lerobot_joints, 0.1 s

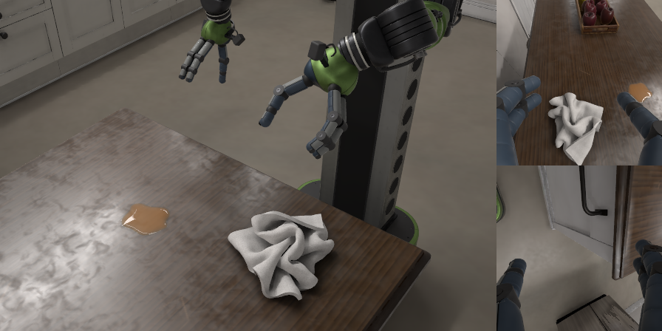R joints 0 -18 115 0 -110 0, 390 -221 964, 46 0 -89, 89 0 46, 126, tips 0 -75 146, 12 74 147, -12 74 147. L joints 15 17 96 55 -86 55, 704 250 1170, 78 -11 -62, -17 -98 -4, 92, tips 0 55 145, 12 -54 146, -12 -54 146. Torso joints 815. Camera 1341 666 1703, -62 -49 -62, -62 79 -1
{"right_j1.pos": -0.2, "right_j2.pos": -17.5, "right_j3.pos": 115.0, "right_j4.pos": -0.2, "right_j5.pos": -109.9, "right_j6.pos": 0.2, "right_grip.pos": 100, "right_thumb_x.pos": 0.0, "right_thumb_y.pos": -74.9, "right_thumb_z.pos": 145.6, "right_index_x.pos": 11.5, "right_index_y.pos": 73.7, "right_index_z.pos": 146.7, "right_middle_x.pos": -11.5, "right_middle_y.pos": 73.7, "right_middle_z.pos": 146.7, "left_j1.pos": 14.9, "left_j2.pos": 17.2, "left_j3.pos": 96.2, "left_j4.pos": 55.1, "left_j5.pos": -86.3, "left_j6.pos": 54.8, "left_grip.pos": 73, "left_thumb_x.pos": 0.0, "left_thumb_y.pos": 55.2, "left_thumb_z.pos": 145.2, "left_index_x.pos": 11.5, "left_index_y.pos": -53.6, "left_index_z.pos": 146.4, "left_middle_x.pos": -11.5, "left_middle_y.pos": -53.7, "left_middle_z.pos": 146.4, "t1.pos": 815.2}

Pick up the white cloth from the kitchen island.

{"right_j1.pos": -0.2, "right_j2.pos": -17.5, "right_j3.pos": 114.6, "right_j4.pos": -0.1, "right_j5.pos": -109.5, "right_j6.pos": 0.3, "right_grip.pos": 100, "right_thumb_x.pos": 0.0, "right_thumb_y.pos": -74.8, "right_thumb_z.pos": 145.6, "right_index_x.pos": 11.5, "right_index_y.pos": 73.6, "right_index_z.pos": 146.8, "right_middle_x.pos": -11.5, "right_middle_y.pos": 73.6, "right_middle_z.pos": 146.8, "left_j1.pos": 14.9, "left_j2.pos": 17.1, "left_j3.pos": 95.9, "left_j4.pos": 55.1, "left_j5.pos": -86.1, "left_j6.pos": 54.6, "left_grip.pos": 73, "left_thumb_x.pos": 0.0, "left_thumb_y.pos": 55.4, "left_thumb_z.pos": 145.2, "left_index_x.pos": 11.5, "left_index_y.pos": -54.6, "left_index_z.pos": 146.1, "left_middle_x.pos": -11.5, "left_middle_y.pos": -54.6, "left_middle_z.pos": 146.1, "t1.pos": 797.3}
